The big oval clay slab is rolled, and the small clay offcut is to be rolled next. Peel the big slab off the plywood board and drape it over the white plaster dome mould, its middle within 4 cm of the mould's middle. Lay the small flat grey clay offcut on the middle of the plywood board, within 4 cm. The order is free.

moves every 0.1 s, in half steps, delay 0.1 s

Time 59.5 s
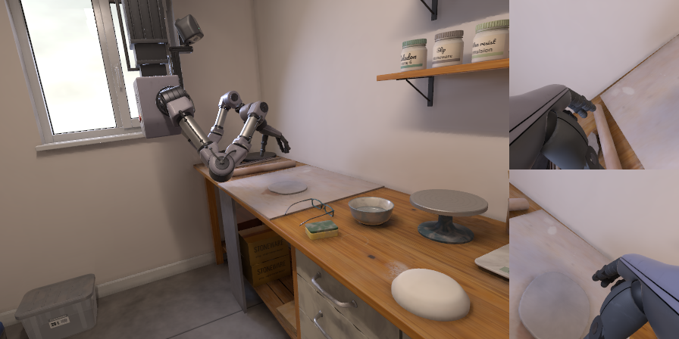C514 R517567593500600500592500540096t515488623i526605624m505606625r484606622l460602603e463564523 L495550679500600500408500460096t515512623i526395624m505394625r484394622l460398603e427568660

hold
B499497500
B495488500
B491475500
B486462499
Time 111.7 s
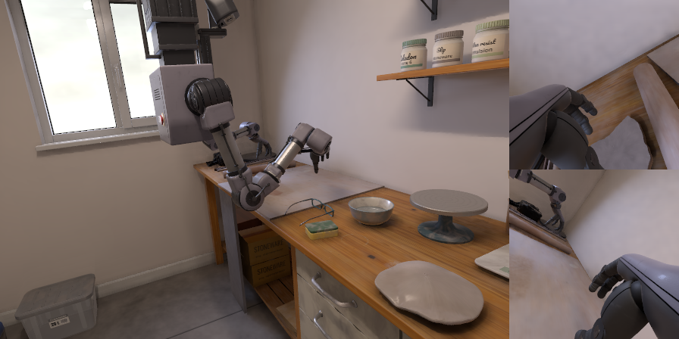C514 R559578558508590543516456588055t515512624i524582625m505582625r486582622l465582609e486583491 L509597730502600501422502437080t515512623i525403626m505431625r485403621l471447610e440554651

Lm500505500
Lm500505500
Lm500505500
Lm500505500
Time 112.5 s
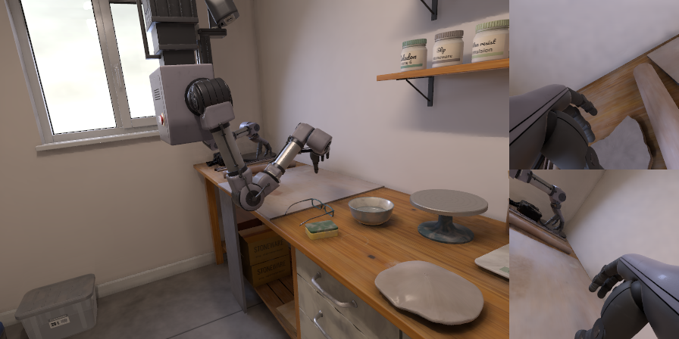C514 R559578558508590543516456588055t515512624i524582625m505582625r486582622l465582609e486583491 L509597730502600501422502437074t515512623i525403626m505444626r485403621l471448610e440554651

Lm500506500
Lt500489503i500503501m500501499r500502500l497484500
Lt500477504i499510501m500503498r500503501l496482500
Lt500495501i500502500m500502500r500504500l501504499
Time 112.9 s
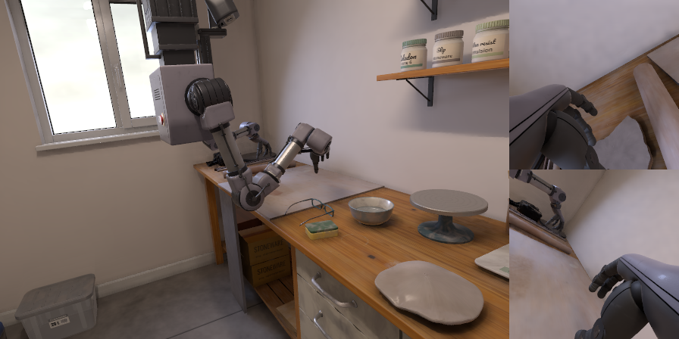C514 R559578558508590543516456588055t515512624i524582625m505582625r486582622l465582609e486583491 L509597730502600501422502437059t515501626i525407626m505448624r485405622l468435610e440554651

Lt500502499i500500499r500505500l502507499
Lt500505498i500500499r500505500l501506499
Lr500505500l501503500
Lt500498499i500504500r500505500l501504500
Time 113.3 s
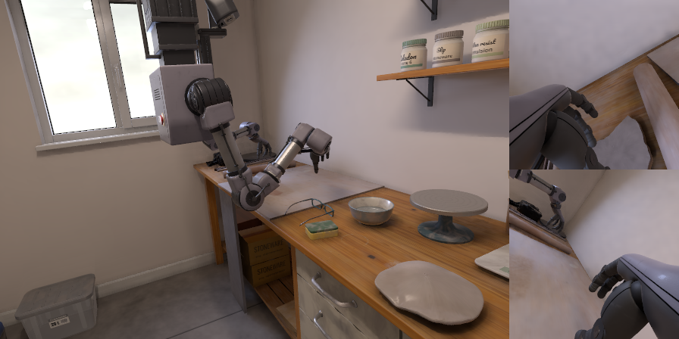C514 R559578558508590543516456588055t515512624i524582625m505582625r486582622l465582609e486583491 L509597730502600501422502437057t515501625i524409626m505450625r485411622l470443609e440554651

Lt500497500i500505500r500505500l501505500
Lt500496500r500505500
Lt500495500i500504500r500505500
Lt500495500i500505500r500505500l500501500
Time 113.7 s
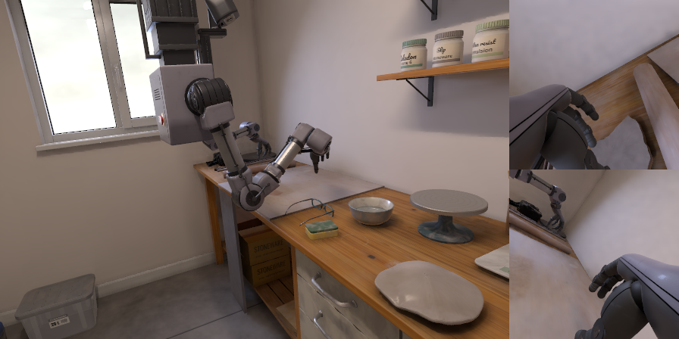C514 R559578558508590543516456588055t515512624i524582625m505582625r486582622l465582609e486583491 L509597730502600501422502437050t515497625i524415626m505450625r486417622l471447609e440554651

Lt500495500r500505500
Lt500493500i500505500r500505500
Lt500493500i500505500r500505500
Lt500493500i500505500r500505500
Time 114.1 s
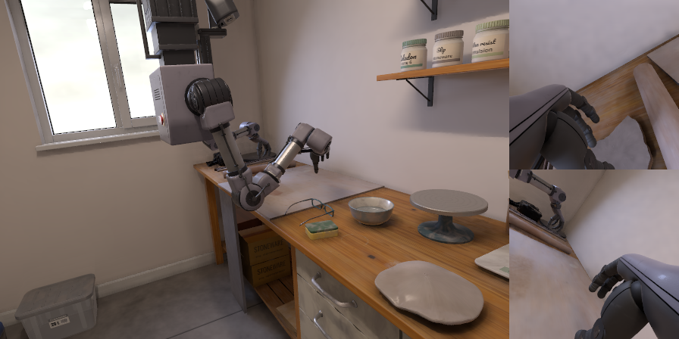C514 R559578558508590543516456588055t515512624i524582625m505582625r486582622l465582609e486583491 L509597730502600501422502437039t515489625i523421626m505450625r487423622l471448609e440554651

Lt500492500i500505500r500505500
Lt500491500i500505500r500505500
Lt500492500i499505500r500505500
Lt500492500i499505500r500505500
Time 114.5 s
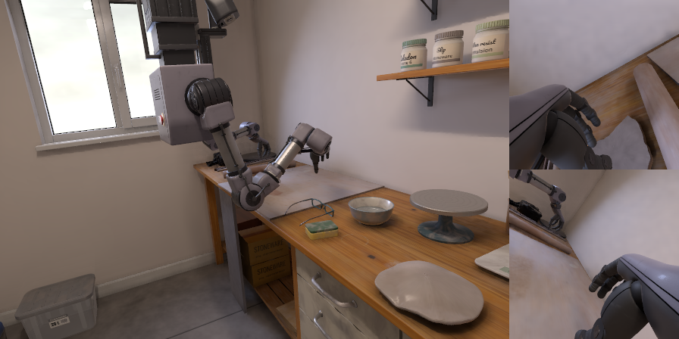C514 R559578558508590543516456588055t515512624i524582625m505582625r486582622l465582609e486583491 L509597730502600501422502437026t515480625i523427626m505450625r487430622l471448609e440554651

Lt500493500i499505500r500505500
Lt500493500i499506500r500505500
Lt500493500i499506500r500505500
Lt499493500i499506500r500505500
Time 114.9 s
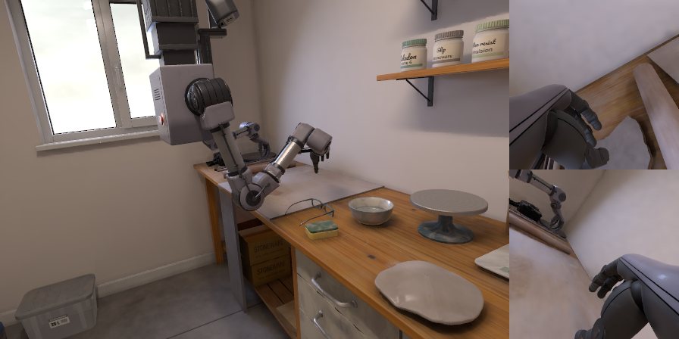C514 R559578558508590543516456588055t515512624i524582625m505582625r486582622l465582609e486583491 L509597730502600501422502437014t516471625i522434626m505450625r488436622l471448609e440554651

Lt499494500i499506500r500505500
Lt500494500i499506500r500505500
Lt500494500i499506500r500505500
Lt500501500i500500499m500490500r500499500l498492500
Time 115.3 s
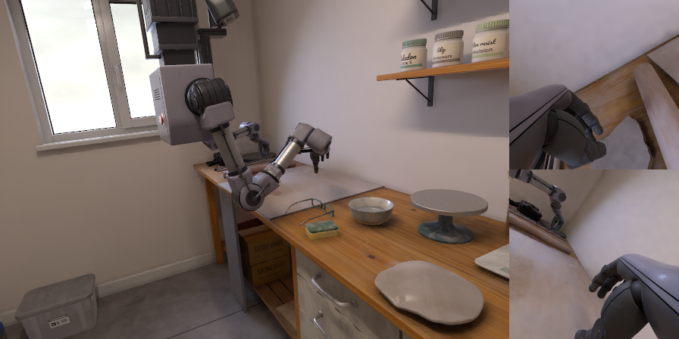C514 R559578558508590543516456588055t515512624i524582625m505582625r486582622l465582609e486583491 L509597730502600501422502437002t515463625i521442626m505450625r488443622l471448609e440554651

Lt500506500i500495500m500488500r499494500l497487500
Lt500510500i501491500m500486500r499491500l498490500
Lt500511499i501490500m500488500r499491500l498491500
Lt500511500i501489500m500488500r499490500l498491500
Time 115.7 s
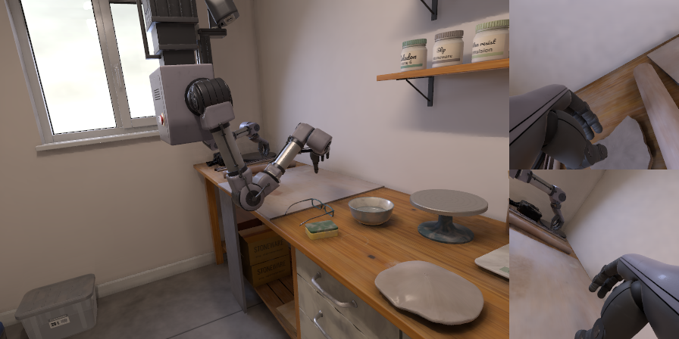C514 R559578558508590543516456588055t515512624i524582625m505582625r486582622l465582609e486583491 L509597730502600501422502437023t515472625i522434625m505434625r488434622l468435609e440554651

Lt500512500i501489500m500489500r499489500l498489500
Lt500512500i501489500m500489500r499488500l497487500
Lt500511500i501489500m500489500r499488500l497487500
Lt500511500i501489500m500489500r499489500l498488500
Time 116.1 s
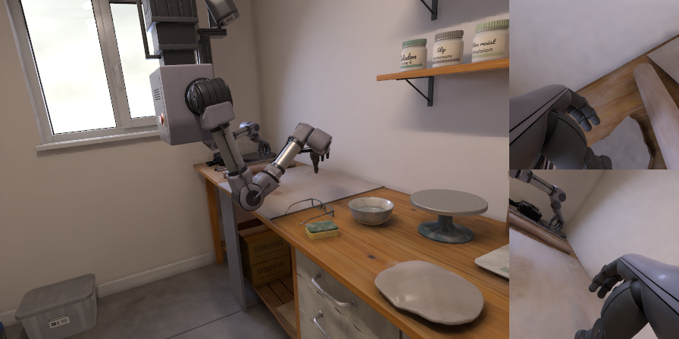C514 R559578558508590543516456588055t515512624i524582625m505582625r486582622l465582609e486583491 L509597730502600501422502437052t515486625i524420625m505420625r486419622l465419610e440554651

Lt500511500i501489500m500489500r499489500l498491499
Lt500511500i501490500m500489500r499490500l498492498
Lt500511500i501490500m500489500r499490500l498492497
Lt500511500i501490500m500490500r499490500l498490496
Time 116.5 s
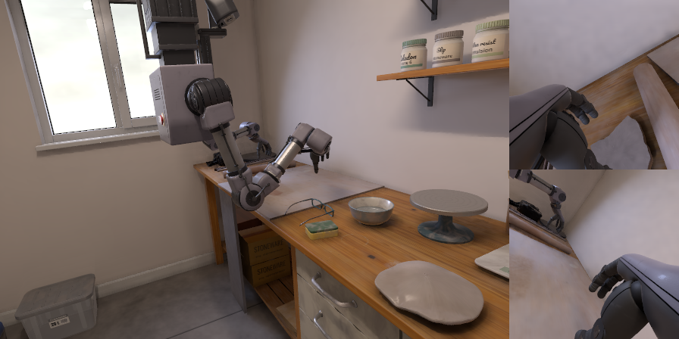C514 R559578558508590543516456588055t515512624i524582625m505582625r486582622l465582609e486583491 L509597730502600501422502437080t515501625i525406626m505405625r485406622l462407608e440554651

Lt500511499m500490500r499491500l498492496
Lt500508498i501494499m500492500r499493500l499494497
Li500495499r500495500
hold
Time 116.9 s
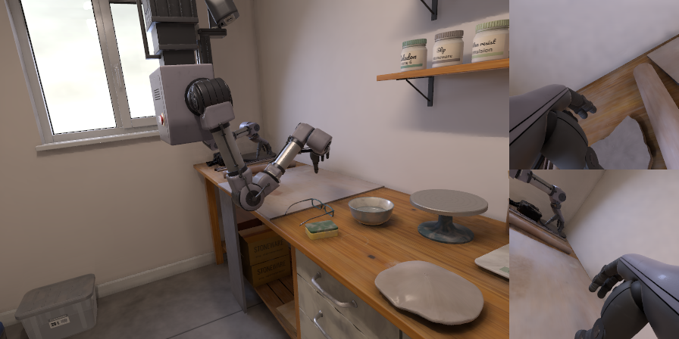C514 R559578558508590543516456588055t515512624i524582625m505582625r486582622l465582609e486583491 L509597730502600501422502437096t515512623i526396625m505394626r484395622l460399604e440554651

hold
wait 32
L498508500
L494526499
L491546496
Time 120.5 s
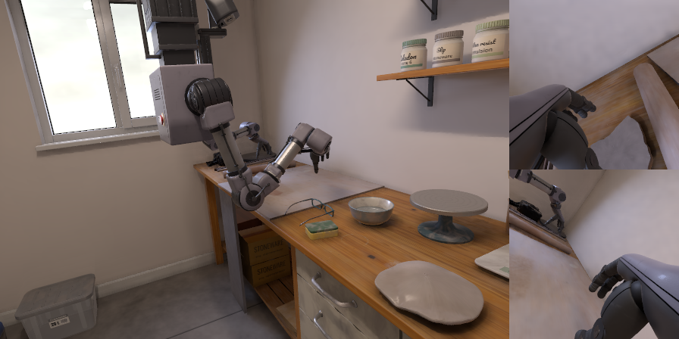C514 R559578558508590543516456588055t515512624i524582625m505582625r486582622l465582609e486583491 L509598730502600501422502437096t515512623i526395625m505394625r484394622l460398603e440554651

L491558496
L494560499
L496556499
L498544498
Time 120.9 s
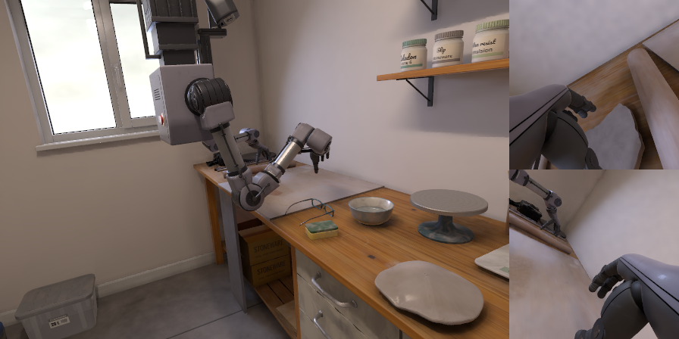C514 R559578558508590543516456588055t515512624i524582625m505582625r486582622l465582609e486583491 L507610730501600501422502437096t515512623i526395625m505394625r484394622l460398603e441556649

L498532498
L500520500
hold
hold
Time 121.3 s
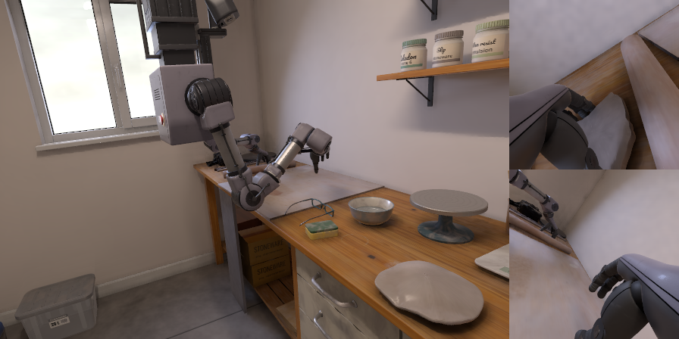C514 R559578558508590543516456588055t515512624i524582625m505582625r486582622l465582609e486583491 L507615730502600501422502437096t515512623i526395625m505394625r484394622l460398603e442556648

Lm500499500
hold
Lt501500500
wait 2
Lm500499500
hold
Lt500499500
hold
Lt500492502i500502501m500502500r500502500l500501501
Lt500489502i499505501m500505500r500505500l501503502
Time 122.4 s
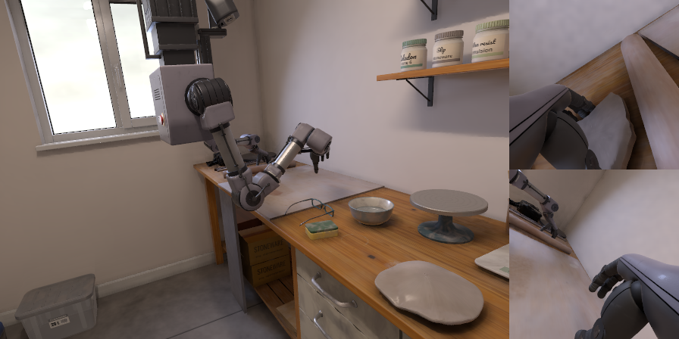C514 R559578558508590543516456588055t515512624i524582625m505582625r486582622l465582609e486583491 L507615730502600501422502437096t515511623i526396625m505394625r484395622l460398603e442556648

hold
Lt500494501i500505500m500506500r500504500l501503501
Lt500497501i499506500m500506500r500505500l501504502
Lm500506500l501505502
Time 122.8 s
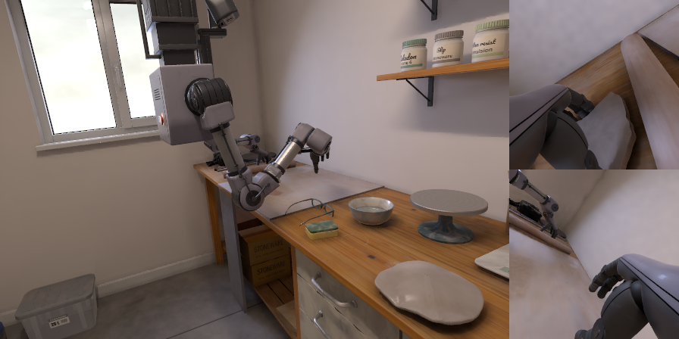C514 R559578558508590543516456588055t515512624i524582625m505582625r486582622l465582609e486583491 L507615730502600501422502437095t515509623i525400625m505399625r484399622l462405607e442556648

Li499507501m500506501r500505500l501505502
Lt500496501i499507501m500506501r501506500l501503501
Lm500506500l500502501
Li500501500r501506500l501504501
Lm500506500r501507501l502507501
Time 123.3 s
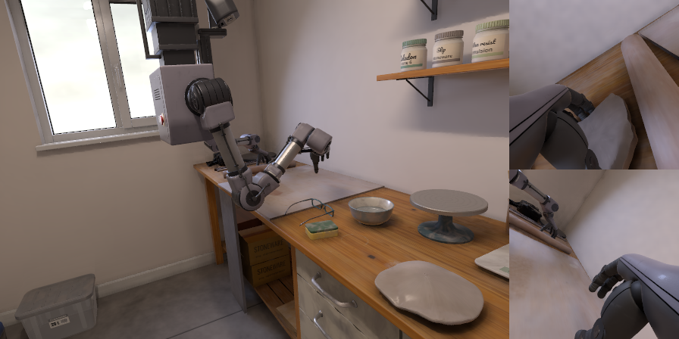C514 R559578558508590543516456588055t515512624i524582625m505582625r486582622l465582609e486583491 L507615730502600501422502437093t515511623i525403625m505404625r485402621l463410609e442556648

Lm500506500r500502501l501507501
Lm500506501l501505500
Lr500501500l501504500
L498500500r500501500l501504500
L498496500l501504500
L498492500m500505500l501504500
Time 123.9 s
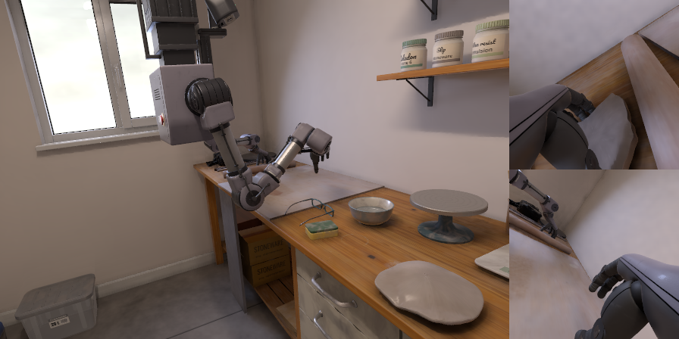C514 R559578558508590543516456588055t515512624i524582625m505582625r486582622l465582609e486583491 L507615730502600501422502438093t515511623i525403625m505405625r485402621l465421610e442556648

L500488500t500493502i500503501m500501500l499497501
L502480502t500478504i499510502m500504500r500503501l497488499
L502474502t501462503i499518502m500509500r500505501
L500468502t501454500i498523500m500512499r500506501
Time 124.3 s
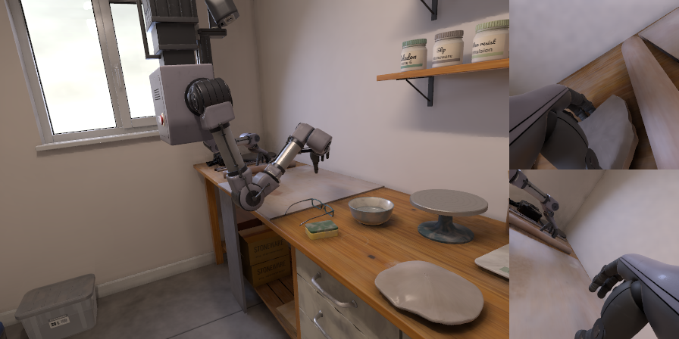C514 R559578558508590543516456588055t515512624i524582625m505582625r486582622l465582609e486583491 L507612730502600501422502437089t515508624i525404626m505404626r485401621l464414609e441556648

L500462500
L502456500
L502452500t503461498
L502454502t503461497m500511499l500501501
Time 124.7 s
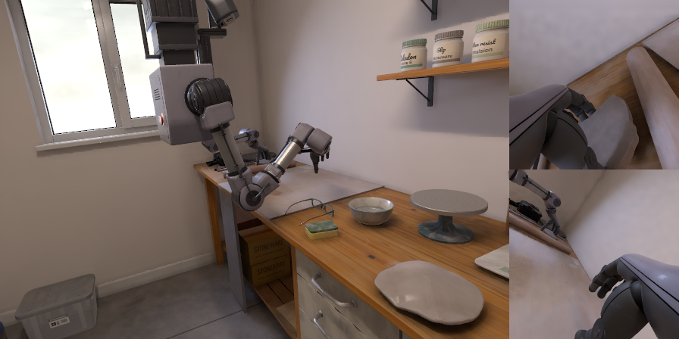C514 R559578558508590543516456588055t515512624i524582625m505582625r486582622l465582609e486583491 L507605730501600501422502437079t514501625i525408626m505406625r485402622l463411609e438556650

L500460502i499519500
L500470500i499520500
L500478500m500511499
L500490500t503464496l500501500
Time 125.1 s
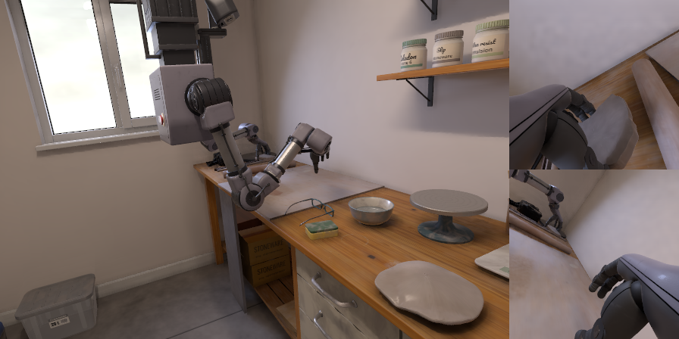C514 R559578558508590543516456588055t515512624i524582625m505582625r486582622l465582609e486583491 L507597730501600501422502437074t514497626i525408626m505407625r485402622l463412609e437555651

Lm500511499
Lm500511499
Li498520499m500512499
L500498498500502500500l500501500
L505494485500506500500t502466495i498520499
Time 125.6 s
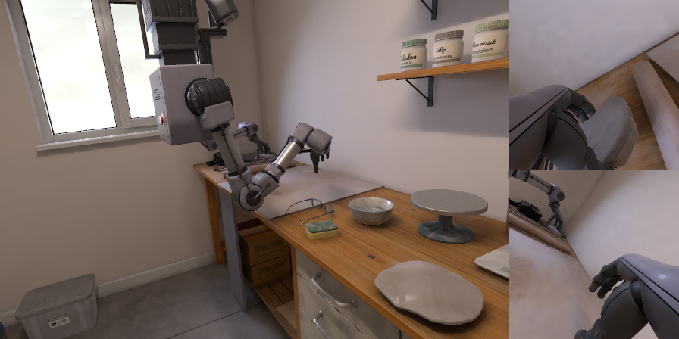C514 R559578558508590543516456588055t515512624i524582625m505582625r486582622l465582609e486583491 L507597730501600501422502437071t514494626i524409626m505408625r485403622l463413609e437555651

L509490469500512500500m500511499l500501500
L515490448500518500500t503466495i499520499m500511499l500501500
L519488432500526500500t503466495m500512499l500501500
L525488411498532500500i498521499l500501500
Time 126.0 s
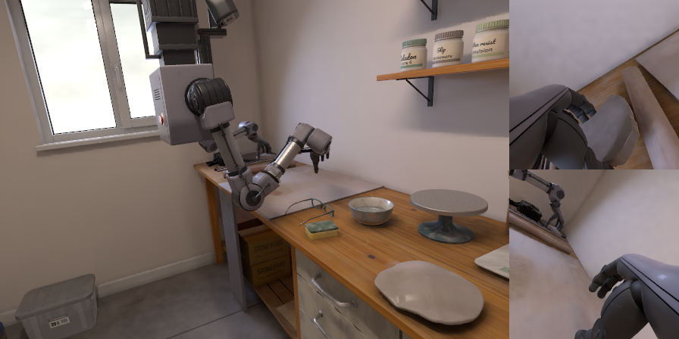C514 R559578558508590543516456588055t515512624i524582625m505582625r486582622l465582609e486583491 L509595722501600501416502446068t514492626i524410626m505409626r485403622l464414609e433558649

L527486402498536500500t503466494m500512498l500501500
L530488398500538500500r500505500
L530490398500538500500i498521498m500512498l500501500
L530494396498538500500t503466493i498522498m500513498r500505500l500502500
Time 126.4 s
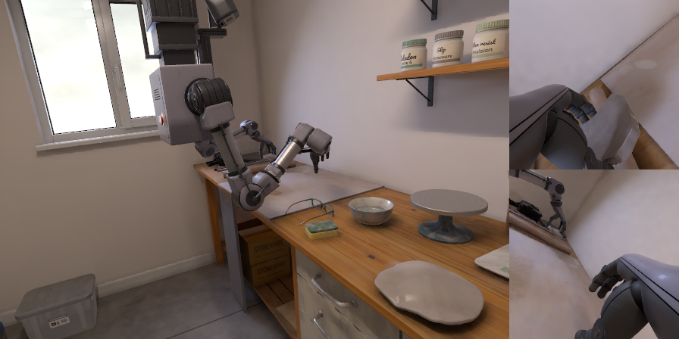C514 R559578558508590543516456588055t515512624i524582625m505582625r486582622l465582609e487583491 L515593701502600502405502469065t514491625i524411626m505411625r485404622l464415609e430564644

L531496394498538500500t503466493r500506501l501502500
L533496395498540500500t503465492i498522497m500514498l501503500
L533498395498540500500t503464491i498524497m500516498l501504500
L530500398498538502500t503463491i498525497m500516498l501505500
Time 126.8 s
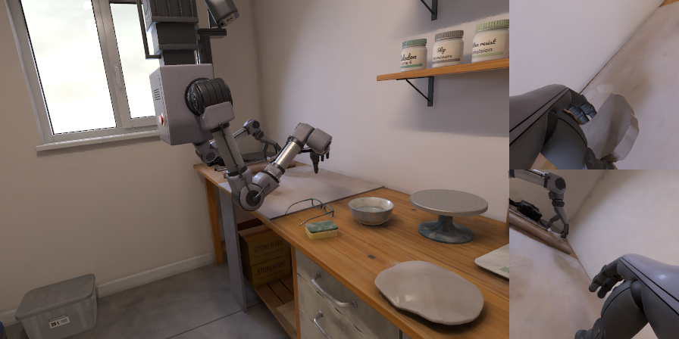C514 R559578558508590543516456588055t515512624i524582625m505582625r486582622l465582609e486583491 L521592679502600501400502497061t515490625i524414625m505413625r485406622l465419609e433569636

L530502396498538502500t503462490i498525496m500517497l501505500
L532502397498538500500t504462490i498526496m500517497r500504500l501504500
L530506396498538500500t504462490m500517497r500504500l501503500
L530510398500538500500t504462490i498526496m500517497r500504500l501503500
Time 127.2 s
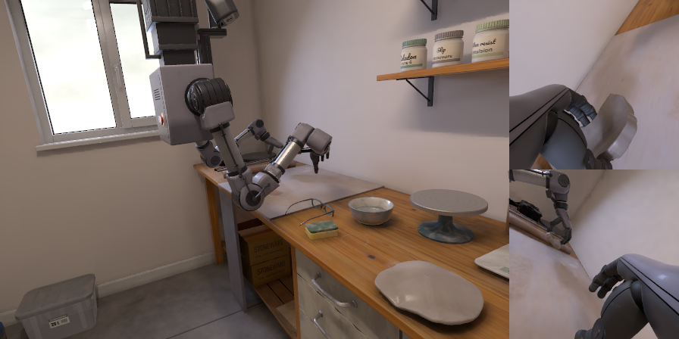C514 R559578558508590543516456588055t515512624i524582625m505582625r486582622l465582609e486583491 L527593658502600500403502524055t514487624i524417625m505417626r485408622l466425609e442574623

L530512398500538500500m500517497r500505500
L530516396498538500500t505461489i498525495l501503500
L529520402498536502500i498525495m500516497r500505500
L528526410500534500500t506460489r500505500l500502500
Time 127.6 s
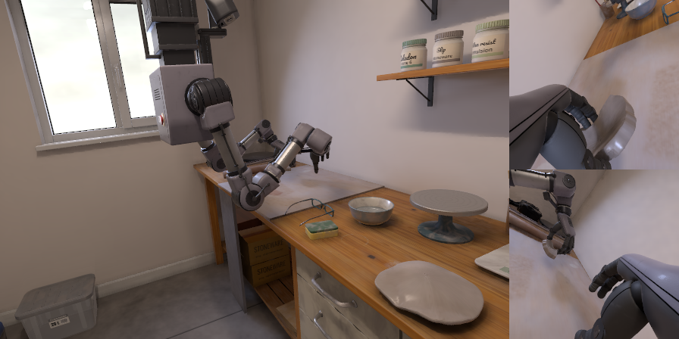C514 R559578558508590543516456588055t515512624i524582625m505582625r486582622l465582609e486583491 L533596636502600499413502549050t512486624i523421626m505421626r486412622l467428609e452576608

L526532416500534500500i498524495m500515497r500505500l500502500
L518540436500528500500t506460488i498524494m500515496r500505500l500502500
L514540456500522500500i498525494m500515496r500505500l501503500
L507534477500516500500t505461487m500515496r500505500
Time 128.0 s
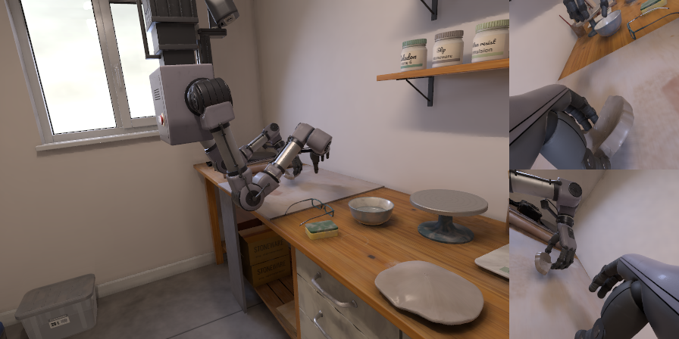C514 R559578558508590543516456588055t515512624i524582625m505582625r486582622l465582609e486583491 L538603620502600499426502567045t513483624i523423626m505424626r486416622l467431609e457576597

L503528488498512500500r500505500
L500528498t505461487i498524494m500514496l500501500
L500528500r500505500l500501500
L498528500500500502500
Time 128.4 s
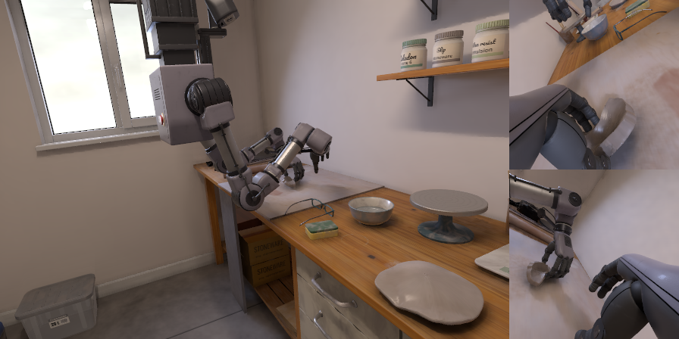C514 R559578558508590543516456588055t515512624i524582625m505582625r486582622l465582609e486583491 L539608618502600499431502572042t515482624i523424626m505425625r486417622l468433609e458576596

L498528502t503461487
L498526502
hold
hold
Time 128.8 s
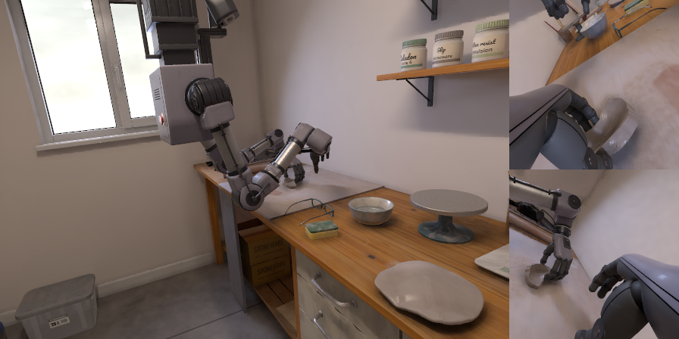C514 R559578558508590543516456588055t515512624i524582625m505582625r486582622l465582609e486583491 L539610618502600499431502573042t517482624i523424626m505426625r486418622l468433609e458576596

hold
L495514503t502463488i498522494m500512497
L493506503t500479497i499509500m500501500r500497501l498491501
L493504505t499510503i501490503m500481502r499488501l495478499
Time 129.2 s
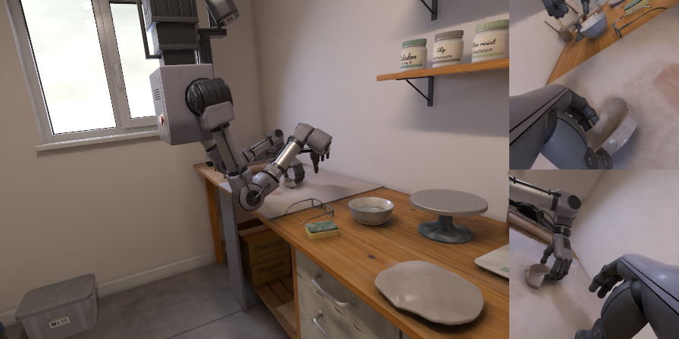C514 R559578558508590543516456588055t515512624i524582625m505582625r486582622l465582609e486583491 L539610618502600499431502573043t516482624i523424626m505425625r486416622l467431610e458576596

L492502507t499525500i502475500m500474501r498478500l494473496
L492502509t500529498i502476498m500475500r498480499l495475492
L492500509t500522496i502481495m500484498r499489498l497486494
L492500510t500509498i501493498r500497499
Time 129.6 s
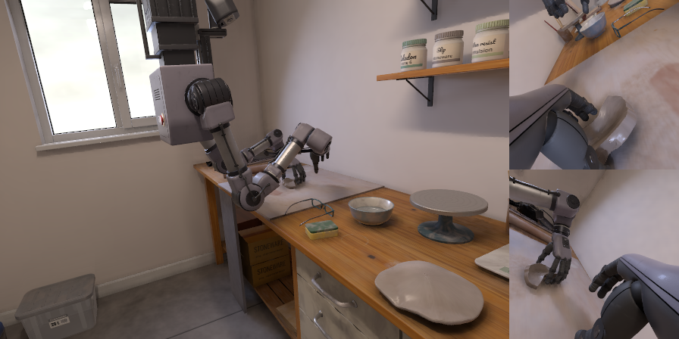C514 R559578558508590543516456588055t515512624i524582625m505582625r486582622l465582609e487583491 L538610620501600499431502573096t516510624i526398626m505396626r484394622l461399604e457576598

L490500508m500498499
L490500508l500500501
L492500509
L494500509
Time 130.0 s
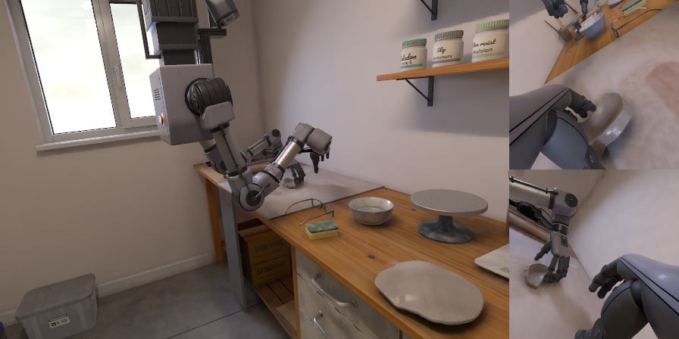C514 R559578558508590543516456588055t515512624i524582625m505582625r486582622l465582609e487583491 L536610621501600499431502572096t515512623i526394624m505394625r484393621l460398603e455577599

L492500509
L492500509
L492498507
L495498505r500502501
